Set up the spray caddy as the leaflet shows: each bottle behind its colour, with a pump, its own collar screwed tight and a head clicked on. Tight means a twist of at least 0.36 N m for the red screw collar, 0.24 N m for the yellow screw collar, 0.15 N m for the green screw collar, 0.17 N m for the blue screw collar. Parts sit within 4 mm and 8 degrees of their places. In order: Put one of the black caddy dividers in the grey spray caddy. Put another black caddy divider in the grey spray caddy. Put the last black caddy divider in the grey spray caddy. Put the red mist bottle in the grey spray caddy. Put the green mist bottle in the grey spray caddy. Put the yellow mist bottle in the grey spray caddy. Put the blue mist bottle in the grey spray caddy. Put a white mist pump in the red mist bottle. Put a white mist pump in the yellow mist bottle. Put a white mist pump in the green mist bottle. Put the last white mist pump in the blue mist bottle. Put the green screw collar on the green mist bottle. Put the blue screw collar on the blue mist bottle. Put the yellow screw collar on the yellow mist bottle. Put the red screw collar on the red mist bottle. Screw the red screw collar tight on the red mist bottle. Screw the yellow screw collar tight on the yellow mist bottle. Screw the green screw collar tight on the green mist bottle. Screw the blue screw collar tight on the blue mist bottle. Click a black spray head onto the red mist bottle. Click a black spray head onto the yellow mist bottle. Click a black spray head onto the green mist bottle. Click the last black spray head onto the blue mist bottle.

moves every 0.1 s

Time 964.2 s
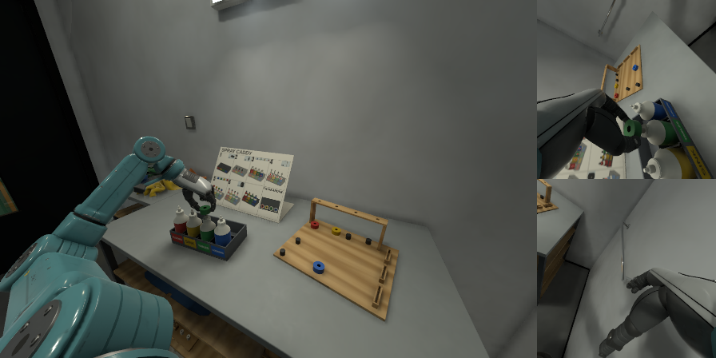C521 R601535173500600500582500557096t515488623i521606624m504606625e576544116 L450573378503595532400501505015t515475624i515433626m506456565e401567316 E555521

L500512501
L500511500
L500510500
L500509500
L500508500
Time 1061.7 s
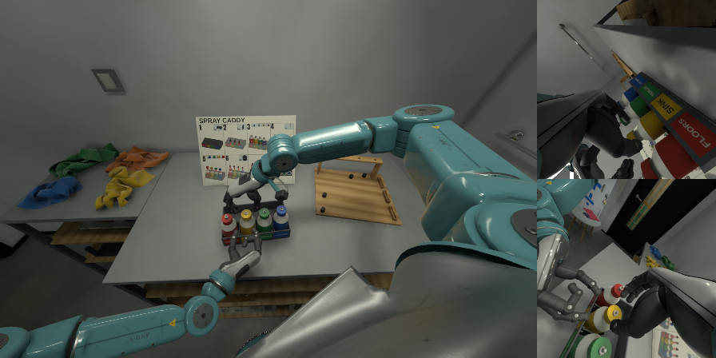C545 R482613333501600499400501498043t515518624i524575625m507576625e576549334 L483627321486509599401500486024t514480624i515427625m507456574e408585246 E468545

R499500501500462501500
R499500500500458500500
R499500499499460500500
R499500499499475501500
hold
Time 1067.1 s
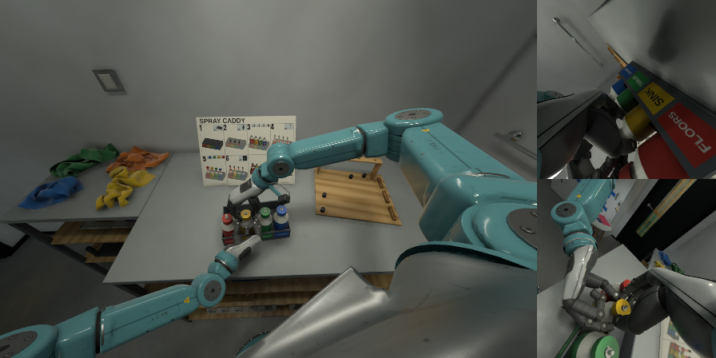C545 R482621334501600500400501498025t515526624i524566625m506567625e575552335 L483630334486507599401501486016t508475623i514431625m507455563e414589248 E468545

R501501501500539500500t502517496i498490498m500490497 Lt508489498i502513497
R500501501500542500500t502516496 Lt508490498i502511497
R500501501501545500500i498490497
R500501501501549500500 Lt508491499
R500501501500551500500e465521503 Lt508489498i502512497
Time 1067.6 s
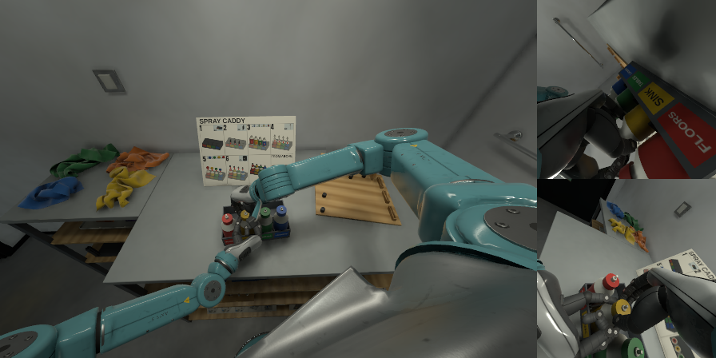C545 R482621334501600500423500564024t515527624i524565626m507566625e571562334 L483630334486507599401501486016t508475623i514431625m507455563e414589248 E468545

R500501501500552500500 Lt508485497i503516496
R500501501501552500500 Lt508484496i503517495
R500501501501552499500e452522495
R500501500500538499500
R500501500500518499500
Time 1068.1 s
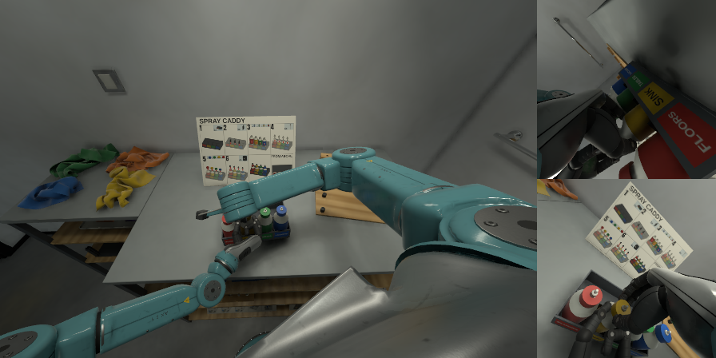C545 R482621334499600500510500599024t515526624i524565625m507566625e549573332 L483630334486507599401501486016t508474623i514431625m507455563e414588248 E468545

hold
Lt508484496i503518495
hold
Lt509483496
hold
R501502500
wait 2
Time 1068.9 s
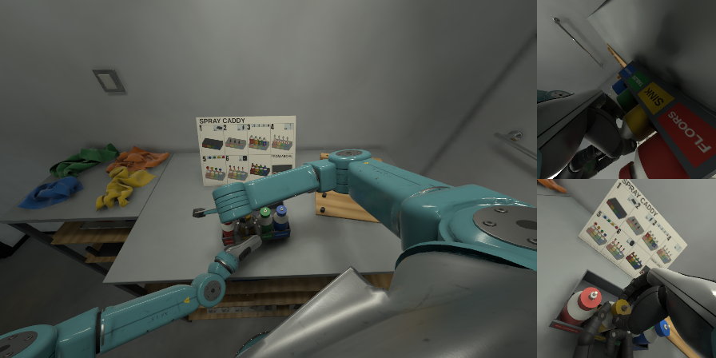C545 R482621334500600501514499599024t515526624i524565625m507566625e548574332 L483630334486507599401501486016t508474623i514431625m507455563e414589248 E468545

R500501501500501499500t501512497i499494499m500494498
R500501501500502499500t500503499i500498499m500498499e497495503
R501500500500501500500t500499500i500501500m500501500e498491504
R501499501500498500500t500499500i500501500m500501500e502491504 Lt508484496i503517495
R501499501499491500500t500498500i500502500m500502500e508492504
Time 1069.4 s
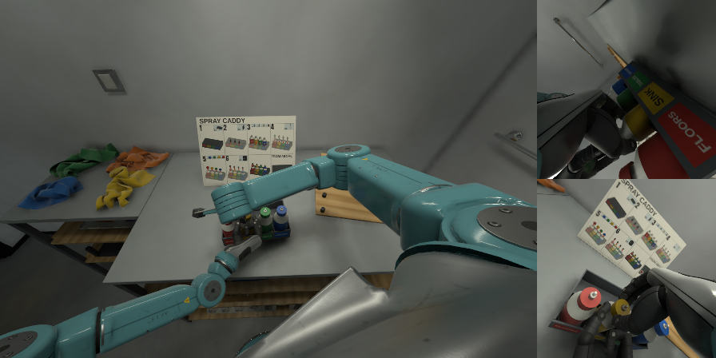C545 R482621334500600501514499599028t515525624i524567626m507568626e547571333 L483630334486507599401501486016t508474623i514431625m507455563e414589248 E468545

R501498501499482500500t500498500i500502500m500502500
R501499502500466500500t500493500i499507500m500506500
R500500502500453500500t500493500i499508500m500507500
R500500501499447500500t500495500i500506500
R500500501499446500500
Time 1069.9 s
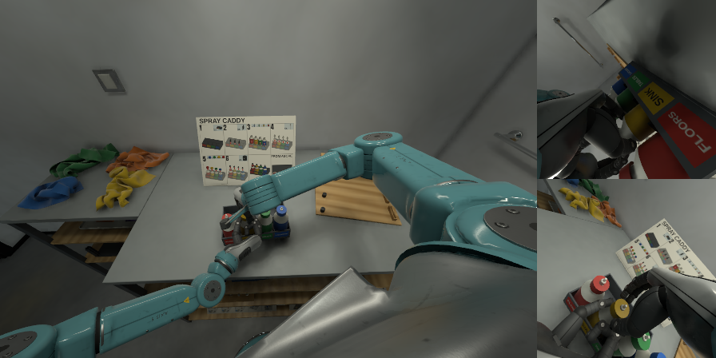C545 R483620334501600500450501586042t515518624i523575626m507575626e564563335 L483630334486507599401501486016t507474623i514431625m507455563e414588248 E468545

R500500501499447500500
R501501501499448501500
R500500502499454501500e515478500
R499499502499461501500e501475504
R499500502499464501500e492472507
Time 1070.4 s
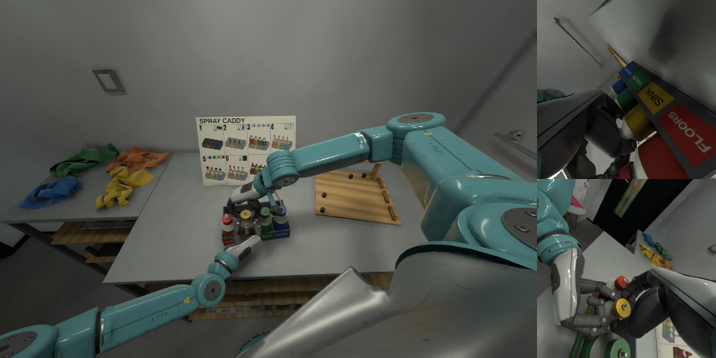C545 R483621334502600501402501521043t515518624i524576626m507576626e575552334 L483630334486507599401501486016t507474623i514431625m507455563e414588248 E468545

R499500503499466501500
R499500504500467500500
R500500502500467500500
R500501500499462500500 Lt509483496i504518495
R500501501499455500500
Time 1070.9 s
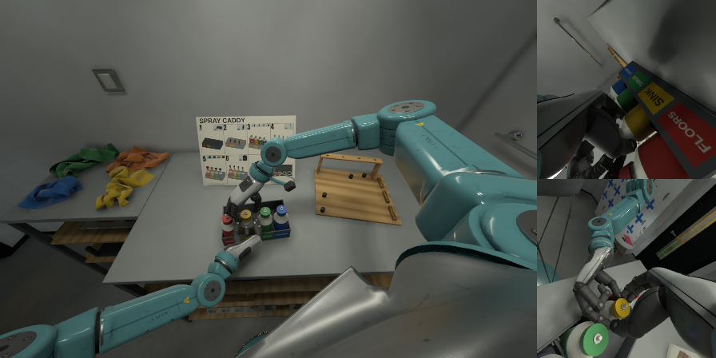C545 R483620334501600501412501452043t515518624i524576626m507576626e568549337 L483630334486507599401501486016t508474623i514431625m507455563e414588248 E468545

R499500501499449500500e461509505
R499500501500446500500
R499501500500446500500
R500501500500446499500e448501499
R500501501500446499500
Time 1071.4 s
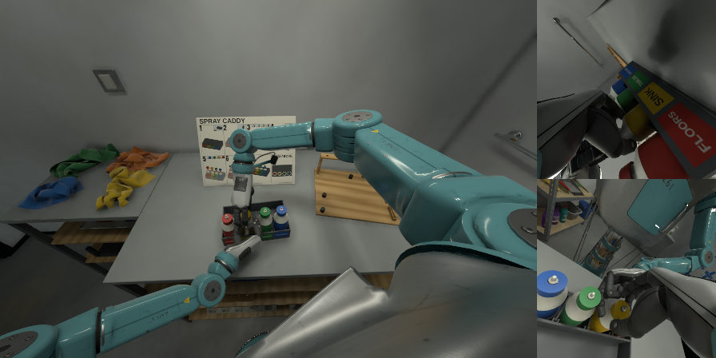C545 R482621334499600500481500402043t515518624i524576626m507576626e545553338 L483630334486507599401501486016t508474623i515431625m507455563e414589248 E468545

R500501502501446499500
R500502502501453499500e463496493
R500503502501467499500
R500504502501482499500t500505500i500494500m500494500
hold
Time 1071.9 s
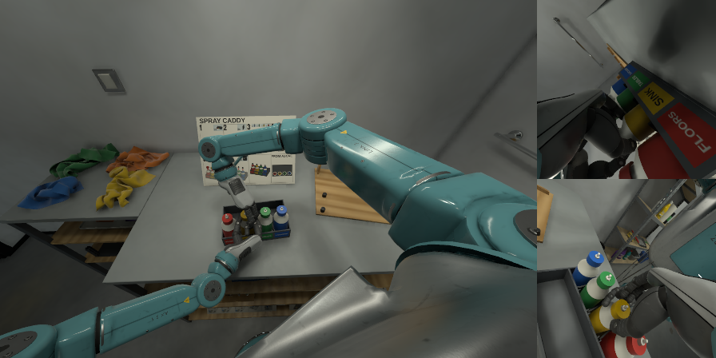C545 R483621334500600500557500418043t515518624i524576626m507576626e529552335 L483630334486507599401501486016t508474623i515431625m507455563e414588248 E468545

R501502501501501500500t500505500i500494500
R500501501500503500500t500504500i500494500m500494500
R500501502500503500500t500504500i500494500m500494500
R500501502500505500500i500494500m500494500
R500501501500516500500t500504500i500499499m500499499
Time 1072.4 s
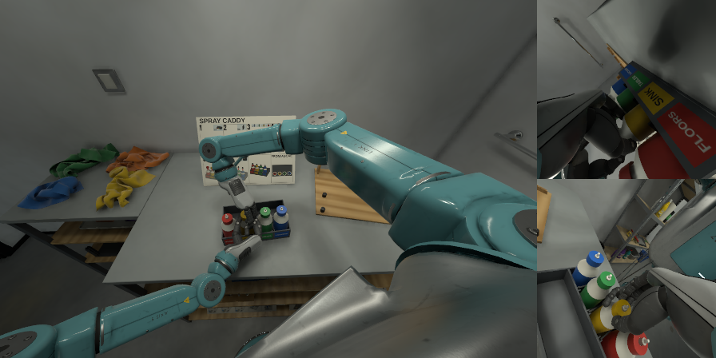C545 R483621334500600500555500416027t515524624i524566626m507567626e529553336 L483630334486507599401501486016t508474623i514431625m507455563e414588248 E468545

R500501501500534500500t500505499i499497499m499496498
R500501502500547500500t501512497i499494498m499493497e535501507
R500501502500551500500t502518495i498490497m499490496
R500500501500551500500t502516495
R500500501500551501500t502516495i499490497m500489496e549497502
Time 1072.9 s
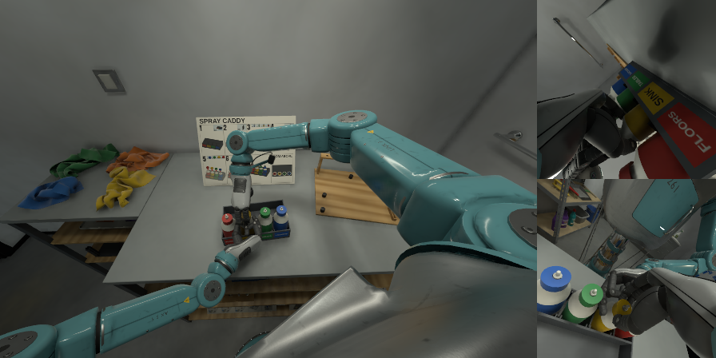C545 R483622334501600501487501401024t515527624i524565625m506567625e548554338 L483630334486507599401501486016t508474623i515431625m507455563e414589248 E468545

R500500502500552501500t502516496
R500500502500552501500
R500500502500548501500e537488496
R501500502500542501500e526481497
R501501503500537500500
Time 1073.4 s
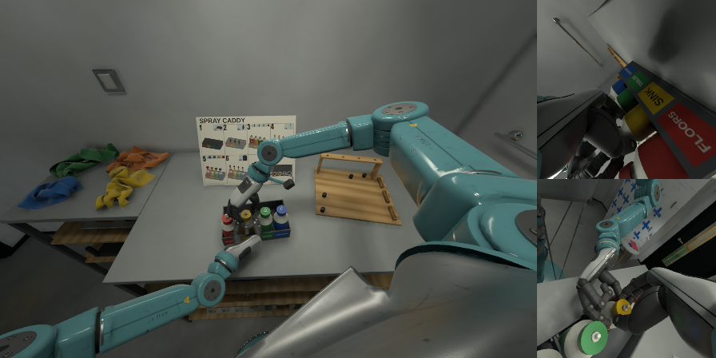C545 R482621334501600500413501451024t515527624i525564625m507567625e568548337 L483630334486507599401501486016t508474623i515431625m507455563e414588248 E468545

R501501503501534500500
R501501502501531501500e507486499
R501501501500528501500 Lt508484497i503517495
R501501501500529500500
R501501501500534499500
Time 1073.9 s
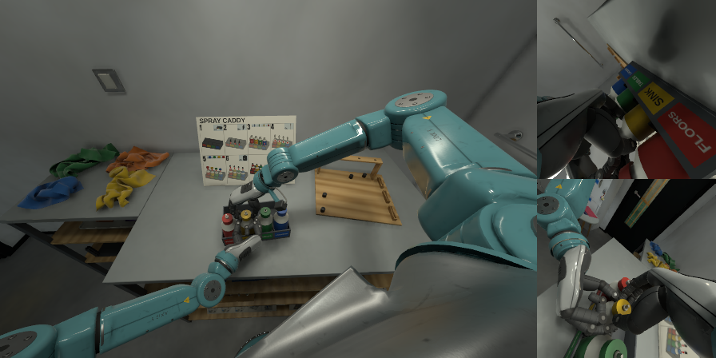C545 R482621334501600500401501513024t516527624i525564625m507567625e573545336 L483630334486507599401501486016t507474623i514431625m507455563e414588248 E468545

R501501502501539500500
R501501502501543500500 Lt509486497i503515496
R501501502501548500500e478519503 Lt509487497i503514496
R501501502501551500500 Lt509488498
R501501502501552500500 Lt508489498i502513497
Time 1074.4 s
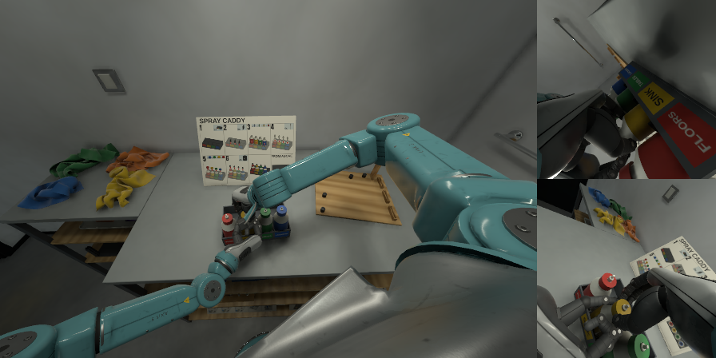C545 R482622334500600499443501582024t516527624i525564625m507566625e565556337 L483630334486507599401501486016t508474623i514431625m507455563e414588248 E468545

R501501501501552500500e454520500 Lt508488498
R501501501501551499500 Li503514497
R501501501501539499500
R501500501500519499500
R501500501500505499500
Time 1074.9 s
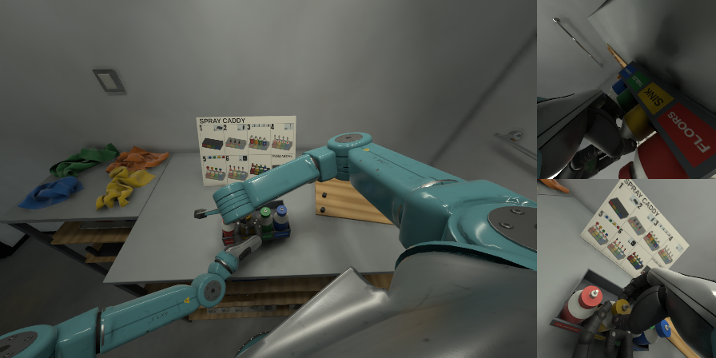C545 R483622334500600500514500599024t516526624i525564625m507566625e547565335 L483630334486507599401501486016t507474623i514431625m507455563e414589248 E468545

Lt508490498i502512497
Lt508491498i502511497
R501500501500500500500t500509498i499495499m500495499 Lt508492499i502510498
R501500501500501500500t500501500i500500501m500499500
Rt500499500i500501500m500501500 Lt509487497i503515496
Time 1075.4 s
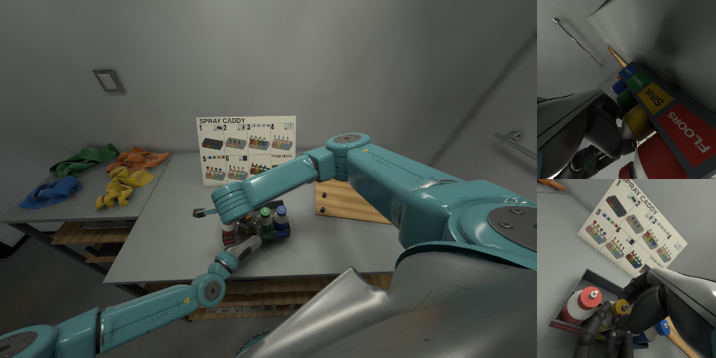C545 R483622334500600500515500599025t516526624i525565625m507566626e546566335 L483630334486507599401501486016t507474623i514430625m507455563e414589248 E468545

R500499501500499500500t500498500i500501500m500502500
R501498501500494500500i500502499m500502499
R501497501500486500500t500498500i500503500m500503500
R500497501500474500500t499493500i499510500m500507500e523485506 Lt509486497i503516495
R500499501499459500500i499509500 Lt509485497i503517495
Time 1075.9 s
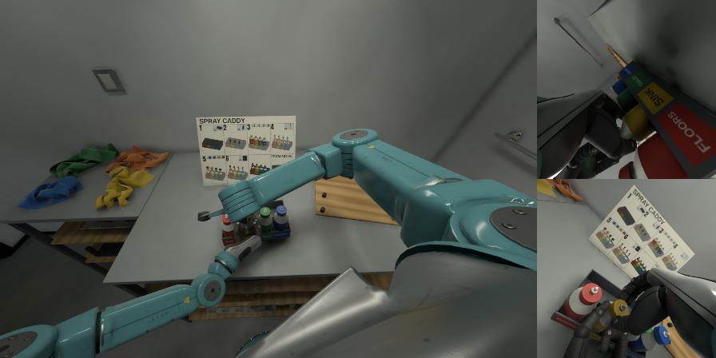C545 R483621334501600500501500600031t516523624i525568625m507570625e551562336 L483630334486507599401501486016t507474623i514431625m507455563e414589248 E468545

R500500501499449500500t499496500i499506500 Lt509484496
R500500501500446500500e547477499 Lt509483496i504519495
R500500501500446501500 Lt509482496
R500501501499447500500
R501501501499452500500e518476498 Lt509483496i503518495
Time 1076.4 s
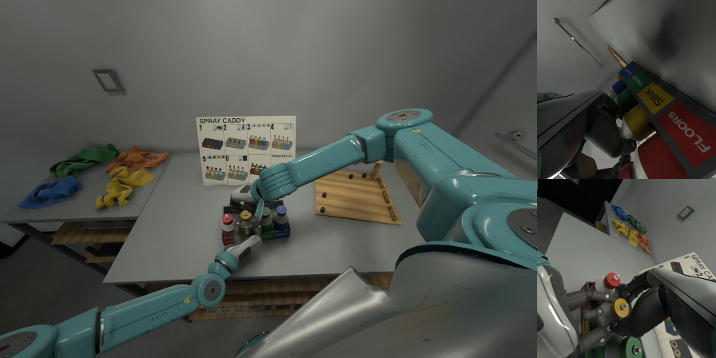C545 R483621334502600501420501560043t515518624i524576625m507575626e572551336 L483630334486507599401501486016t507474623i514431625m507455563e414589248 E468545

R500500502499461501500 Lt509485497i503517495
R499499502499468501500 Lt509486497i503515496
R499500502499470500500 Lt509488498i503514497
R499500502499471500500
R499500502499472500500e493500502 Lt508488498i502513497
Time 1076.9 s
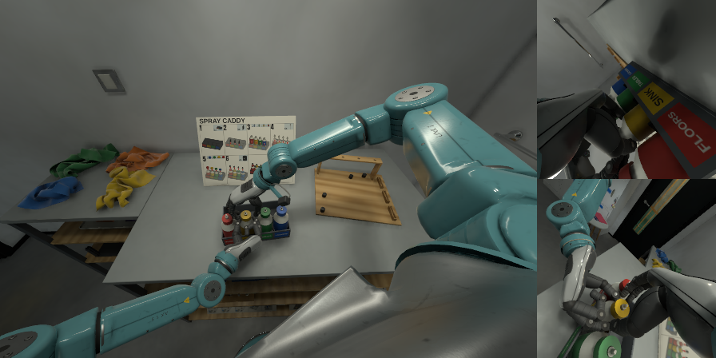C545 R483621334501600501400501496043t515518624i524576625m507575626e571541337 L483630334486507599401501486016t507474623i514431625m507455563e414589248 E468545

R500501502500472500500 Lt508489498i502512497
R500501500500471500500 Lt508491499i502511497
R500501500499463500500 Li502510497
R500500501499454500500 Lt508492499
R499500501499448500500e462512504 Lt508490498i502511497
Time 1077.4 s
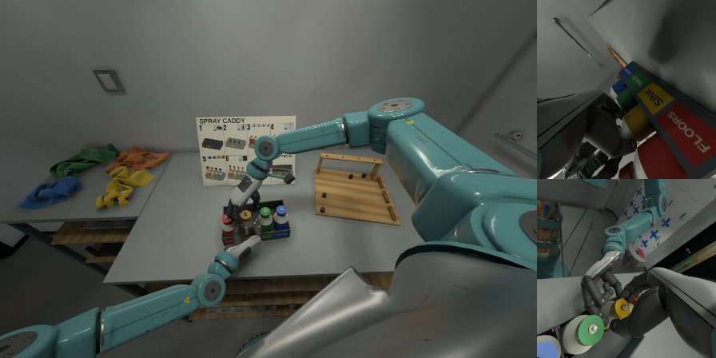C545 R483620334501600500426501433043t515518624i524576625m507575626e563549338 L483630334486507599401501486016t507475623i514431625m507455563e414589248 E468545

R499501500500446500500 Lt509486497i503515496
R499501501500446500500e449504501 Lt509484496i503517495
R500501501500446499500 Lt509482496i504519495
R500501501501446499500
R500501501501447499500e456497492
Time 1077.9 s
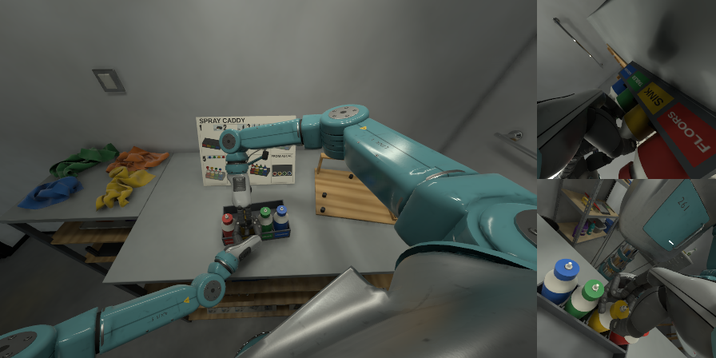C545 R483620334500600500507500400043t515518624i524576625m507575626e538551338 L483630334486507599401501486016t507474623i514431625m507455563e414588248 E468545

R500503502501457499500 Lt509484496i503518495
R500505502501471499500t500503500i500498500m499498500 Lt509485497i503516496
R501505502501486499500t500507500i500495500m499494500 Lt509487497i503515496
R501503502501497499500i500495500 Li503514496
R500502502501502500500i500495500m500494500 Lt509488498
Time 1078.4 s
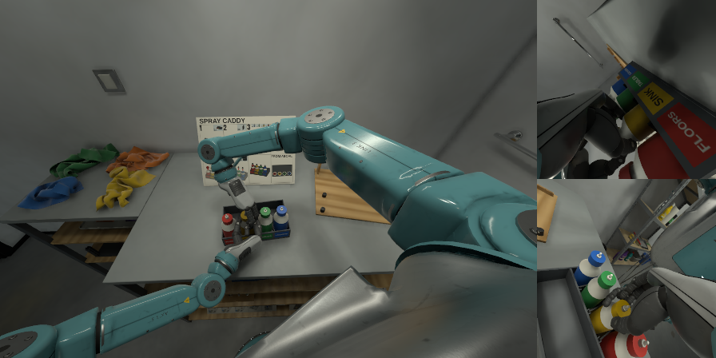C545 R483622334500600500559500419033t516523624i524572625m506571626e528551335 L483630334486507599401501486016t507474623i514431625m507455563e414589248 E468545

R500501502500503500500t500504500i500495500m500494500
R500500501500504500500t500504500i500495500m500494500 Lt509486497i503515496
R500500501500506500500t500499500i500495500m500499500 Li503516496
R500501501500521500500t500499500i500495500 Lt509485497
R500501502500539500500t500503500i500499500m500497499e527500507
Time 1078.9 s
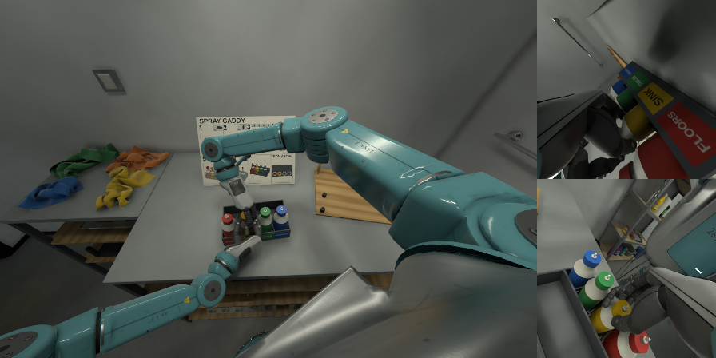C545 R483622334501600500544500410028t515524625i524566626m506568626e531552336 L483630334486507599401501486016t507475623i514431625m507455563e414589248 E468545

R500501502500549500500t501511498i499497499m500493498
R500501502500551500500t502518496i498494498m500490497
R500501501500552501500t502520494i498491497m500488495e548497504 Lt509487497i503514496
R500501502500552501500
R500500502500551501500
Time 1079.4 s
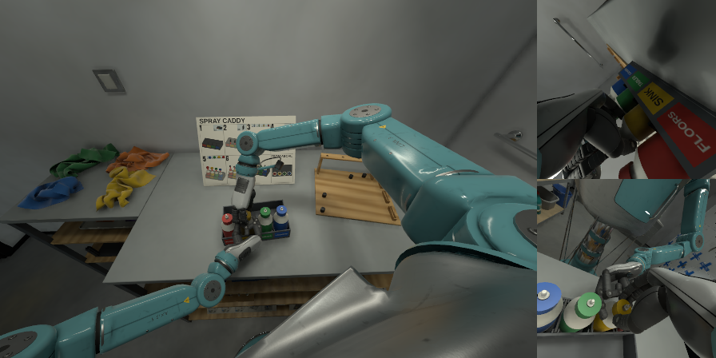C545 R483622334501600501454501411025t515527624i524566625m507567626e554551339 L483630334486507599401501486016t507475623i514431625m507455563e414589248 E468545

R500500502500551501500e541488497 Lt509486497i503515496
R500500502500546501500i498490497m499488496 Lt509484497i503517496
R500500503500538500500 Li503517495
R500501503501534500500e513480498
R500500503501531501500e506477499 Lt509486497i503515496
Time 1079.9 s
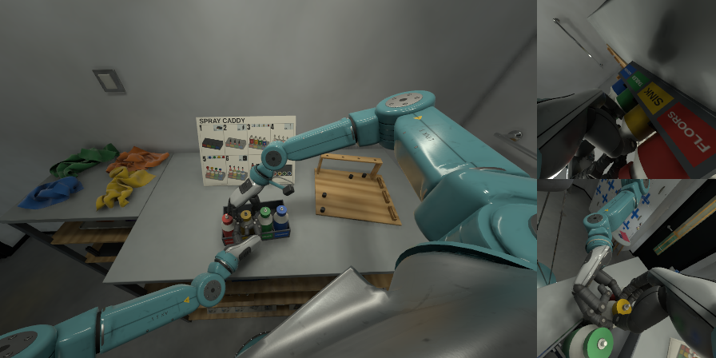C545 R483622334501600500406501465024t515527624i524566625m506567626e568543337 L483630334486507599401501486016t507474623i514431625m507455563e414588248 E468545

R501500502500527501500e500478500 Lt509488498i503513497
R501501502500525500500 Lt508489498
R501500502500524500500 Li502512497
R501501502501528500500 Lt508490498i502511497
R501501502501536499500 Lt508491499
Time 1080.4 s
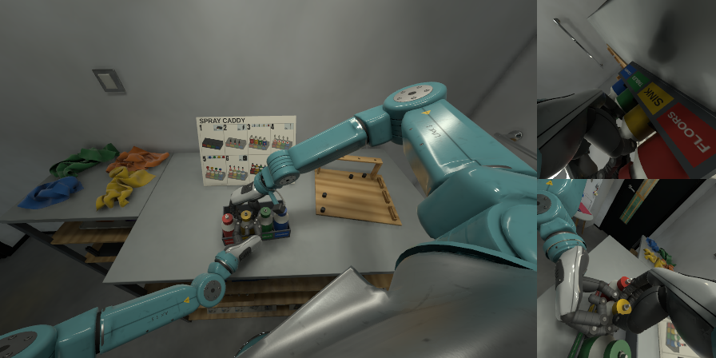C545 R482622334500600500402500520024t515527624i524566625m506567626e571543337 L483630334486507599401501486016t507475623i514431625m507455563e414589247 E468545

R501500503501543499500 Li502510498
R501500503501547500500e485521502 Lt508490498i502512497
R501500503501550500500 Lt509488498i503513497
R501500503501552500500e462519504
R501500502501552500500 Lt508489498
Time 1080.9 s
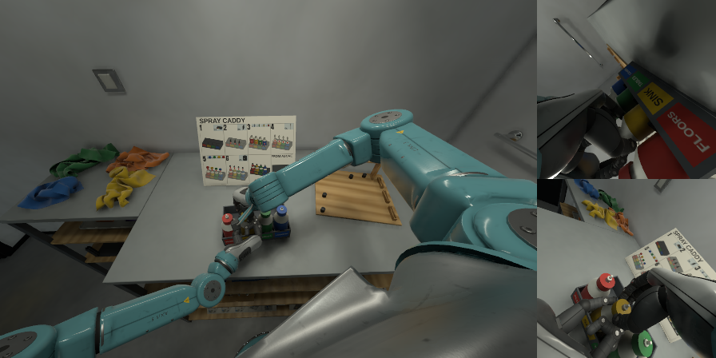C545 R482622334500600499452501588024t516527624i524566625m506566626e561554338 L483630334486507599401501486016t507474623i514430625m507455563e414589248 E468545

R501500502501552499500e454519499
R502500502501547499500
R502500501501528499500
L500512497
hold
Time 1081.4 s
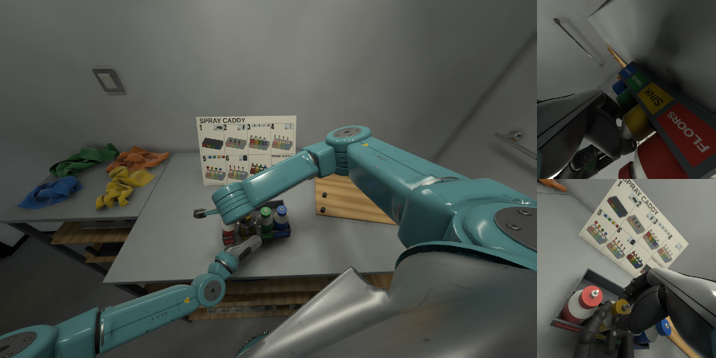C545 R483622334500600500514500599024t516526624i524566625m506566626e546562336 L483630334486507599401501486016t507474623i514431625m507455563e414589247 E468545

Lt508490498i502512497
Rt500513497i499493499m500493498
R501499501500501500500t500504499i500498499m500498499
Rt500499500i500501500m500501500
R501499502t500499500i500501500m500501500 Lt509488498i503513497
R501498501500496499500t500499500i500502500m500502500 Li503514496
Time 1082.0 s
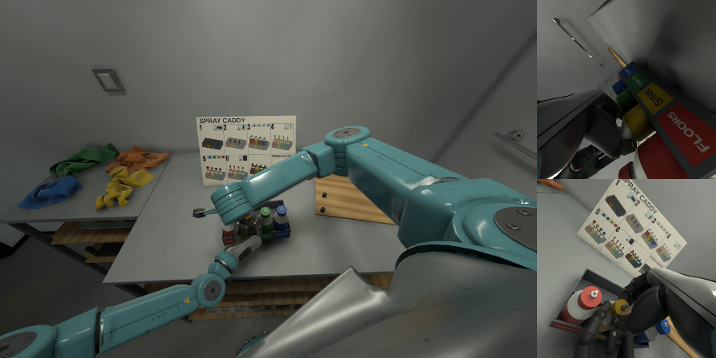C545 R483622334500600500516500599027t517524625i524567625m506567626e545562336 L483630334486507599401501486016t507475623i514431625m507455563e414589247 E468545

R501497501500489500500t500498500i500503500m500503500 Lt509487497i503515496
R500497501500480500500t499494500i500506500m500508500e516488504
R500498501499465500500t499493500i500507500m500508500 Lt509486497i503515496
R500499501499452500500t499496500e542480502 Lt509485497i503516496
R501501501499447500500 Lt509484496i503517495
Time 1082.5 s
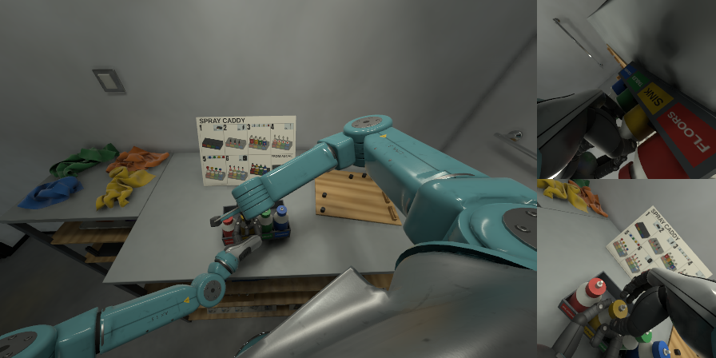C545 R483620334501600500466500594042t516518625i524574625m506575626e557555338 L483630334486507599401501486016t507475623i514431625m507455563e414589248 E468545

R500501500499446500500m500501499
R500501500499445500500e536479495
R500500501499448501500e523473497
R500500502499458501500
R500500502499468501500e499477501 Lt509483496i503518495
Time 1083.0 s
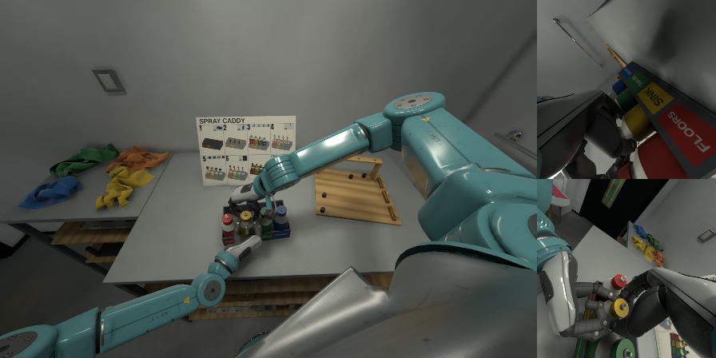C545 R483621334502600501404501528043t515518625i524575625m506576625e572544336 L483630334486507599401501486016t507474623i514431625m507455563e414589248 E468545

R499500501499472501500
R500500502500474500500
R500500503500475500500e491491502
R499500502500476500500e498509501
R499501500499476500500e502522500
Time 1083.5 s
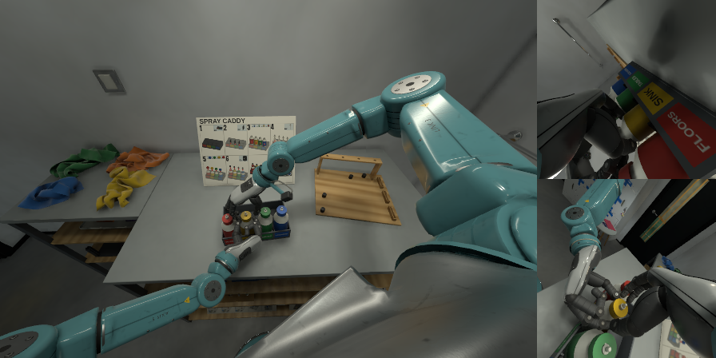C545 R483621334501600501402501481043t515518625i524575625m506576625e568538337 L483630334486507599401501486016t507474623i514431625m507455563e414589248 E468545

R500501500499476500500e500525500
R500501501500470500500e492525501 Lt509484497i503517495
R500501501500458500500
R500500501499449500500
R500500501499446500500 Lt509485497i503516496
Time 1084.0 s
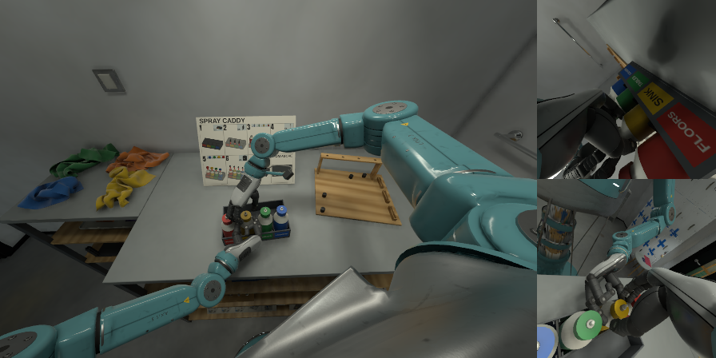C545 R483620334500600500428501430043t515518625i524575625m506576625e560550338 L483630334486507599401501486016t507475623i514431625m507455563e414589247 E468545

R499501501500445500500e451505501 Lt509486497i503515496
R499501501501445499500 Li503514496
R500501501501446499500 Lt509487497
R500501501501446499500e453494493
R500503502501454499500
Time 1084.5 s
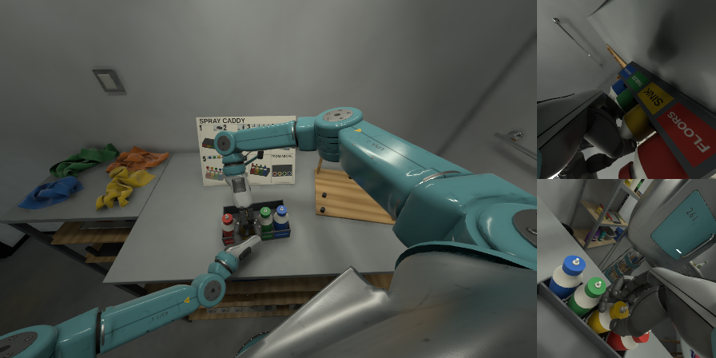C545 R483621334499600499531499405043t516518625i524575625m506576625e535552337 L483630334486507599401501486016t507475623i515431625m507455563e414589247 E468545

R500505503501467499500 Lt509484497i503516496
R500506502501482499500t500506500i500495500m500495500 Lt509482496i504519495
R500503502 Lt509481495i504520494
R500502502501501500500t500506500i500495500
R500501502501503500500t500505500i500495500m500495500 Lt509483496i503518495
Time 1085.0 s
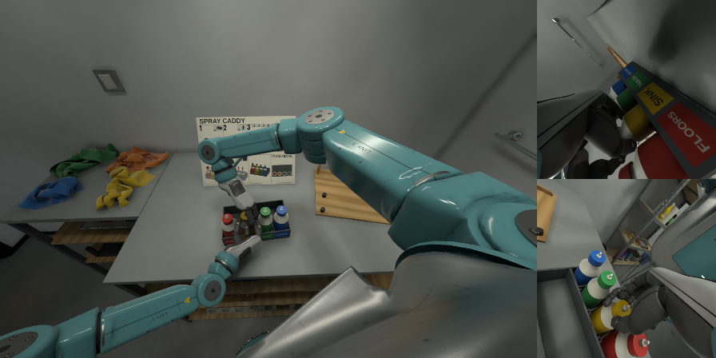C545 R483622334500600500558500419033t516523625i524571625m506572625e528552335 L483630334486507599401501486016t507474623i515431625m507455563e414589247 E468545

R500501501500504500500t499505500i500495500 Lt509484497i503517495
R500501501500505500500t499500500i500495500m500496500e502497501 Lt509485497i503516496
R501501501500515500500i500494500m500495500e510497503 Lt509486497i503515496
R500501501500534500500i499500500 Lt509487497i503514496
R500501501500547500500t502510498i499498499m500498499 Lt509488498i503513497
